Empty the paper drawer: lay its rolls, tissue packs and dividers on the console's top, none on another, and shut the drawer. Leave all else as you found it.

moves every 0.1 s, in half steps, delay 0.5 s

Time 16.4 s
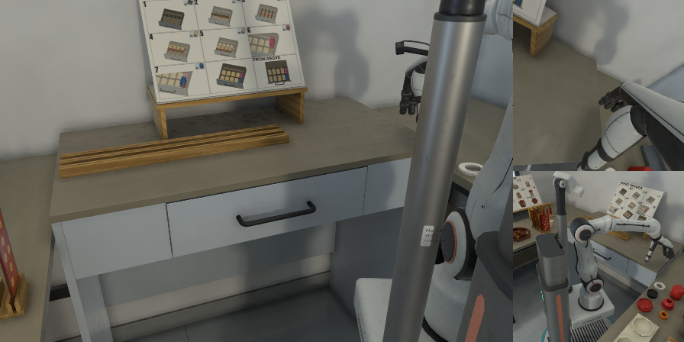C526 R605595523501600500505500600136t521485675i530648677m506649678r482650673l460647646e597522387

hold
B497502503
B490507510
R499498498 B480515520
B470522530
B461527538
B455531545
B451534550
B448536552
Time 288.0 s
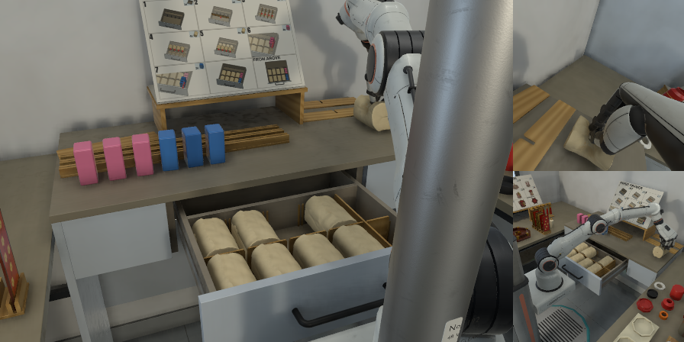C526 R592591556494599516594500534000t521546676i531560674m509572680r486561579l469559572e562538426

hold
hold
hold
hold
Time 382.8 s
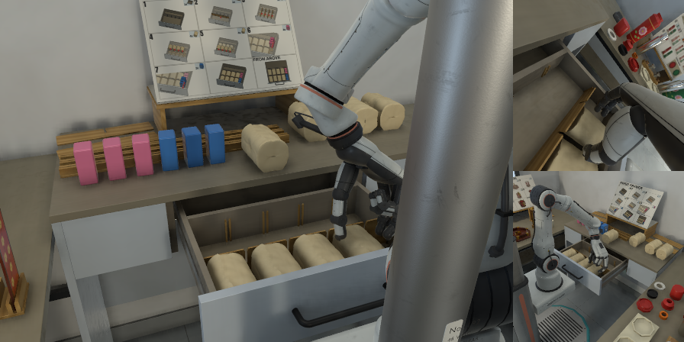C526 R556622433492595469592519534081t522515677i534617678m509618678r486557593l470555584e556493356

R503510497
R503510497
R501510497
R501510497
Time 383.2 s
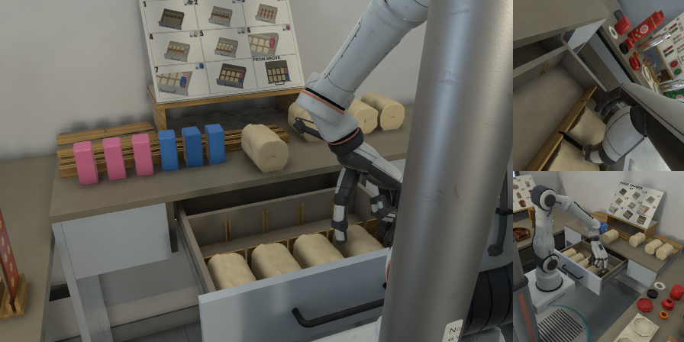C526 R556624432492595469592519534081t522515677i534617678m509618678r486557593l470555584e556493357

R501508497
R501508497
R501510497
R501510497
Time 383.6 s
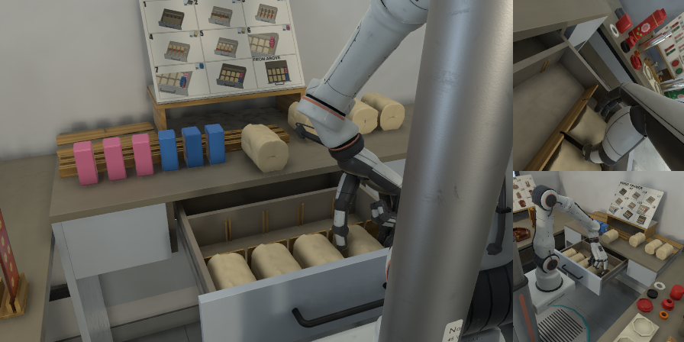C526 R556627431492595469592519534081t522515677i534617678m509618678r486557593l470555584e556493358

R501508497
R501506497
hold
hold
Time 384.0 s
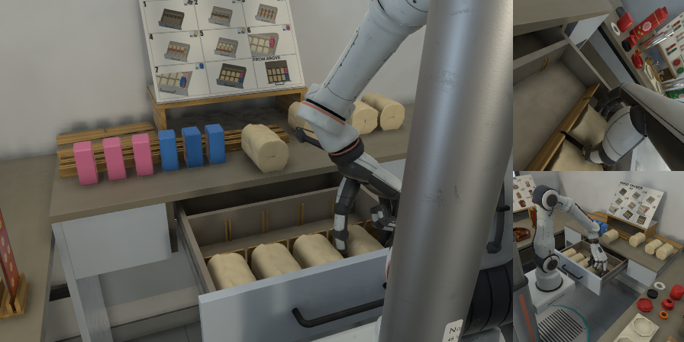C526 R556629431492595469592519534081t522515677i534617678m509618678r486557593l470555584e555493359

hold
R499500503499500498500t500506500i500494500m500494500
R500500504t500511500i500489500m500489500
Rt500512500i500488500m500488500
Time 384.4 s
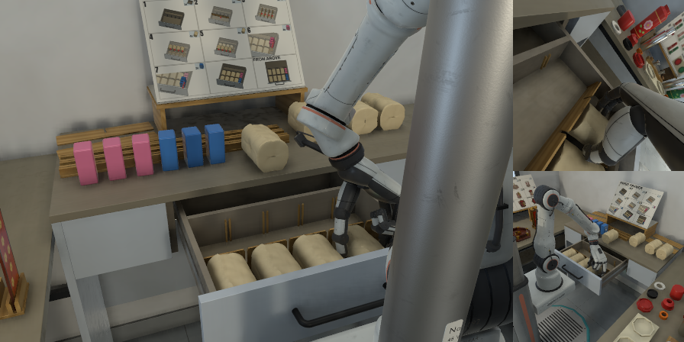C526 R557631430492595469592519534081t521515677i534617678m509618678r486557593l470555584e555494360

Rt500502500i500499500m500499500
Rt501506499i499498499m500498499r500501497l501501498
Rt501507499i499497499m500498499r500500496l501501496
Rr500500496
Ri500497500r500500496l500501496
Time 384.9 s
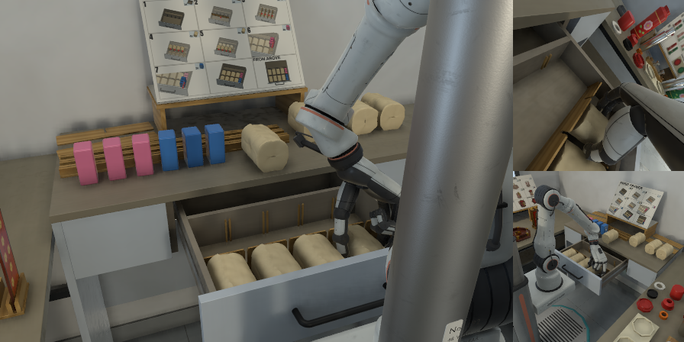C526 R556631431492595469592519534071t521520677i534612678m509612678r486557593l470555584e555494361

Rr500500496l500501497
Rm500497500r500501496l500501497
R500498500i500497500r500501497l500501497
R500496500t500506500r500501497
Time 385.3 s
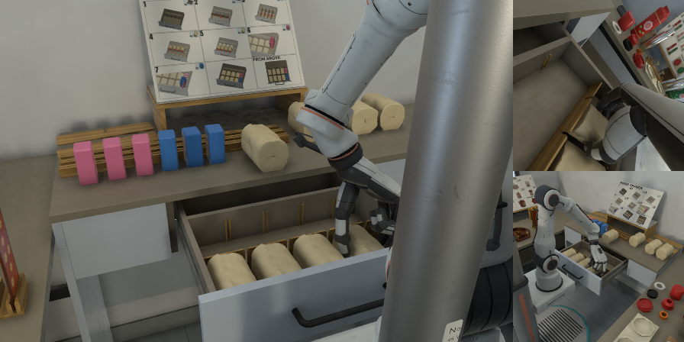C526 R557631431492595469592519534064t521523676i533608678m509609678r486558591l470556582e555494361

R500494500r499502498
R502490499i500497499m500497499
R502486499t500506499i500496499
R503480501i500496500
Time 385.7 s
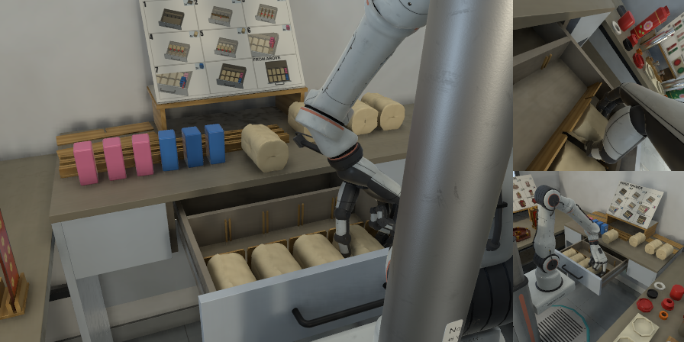C526 R557631431492595469592519534063t521524676i533608678m509608678r486558586l470557577e555494361

R504472500r500500499
R504462500
R503456501m499497500
R501450504500500500500
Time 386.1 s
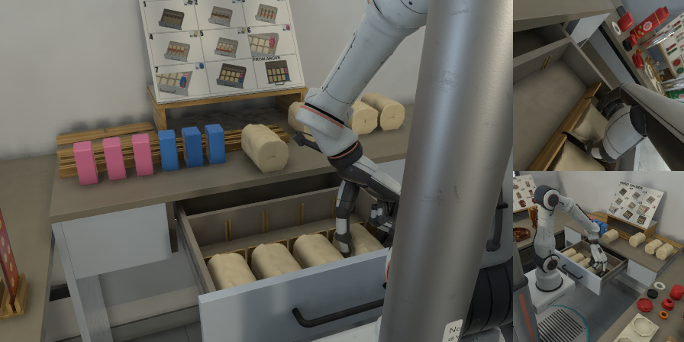C526 R556630431492595469592519534061t521525677i534607678m509607678r486559583l469558575e555494360

R502448506
R501444508i499496499m500497499
R498438512t500506500
R492430518
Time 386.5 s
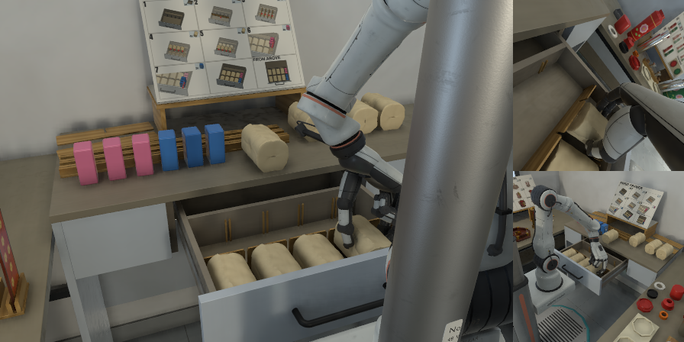C526 R557624431492595469592519534059t521526676i534606678m509607678r486559583l469558575e556493356

R487424527i500497500
R481422540m500497499
R476430548
R475450557
